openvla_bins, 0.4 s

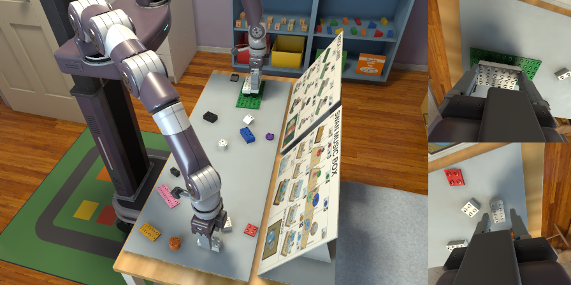R -10 248 897, 6 72 70, -36 67 -65, 46. L 173 -257 1381, 6 71 70, -24 69 -68, 89. Base. Camera 873, -6 -71 -70

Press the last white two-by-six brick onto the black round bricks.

128 128 128 128 128 128 124 128 132 133 128 129 129 214 128 128 128
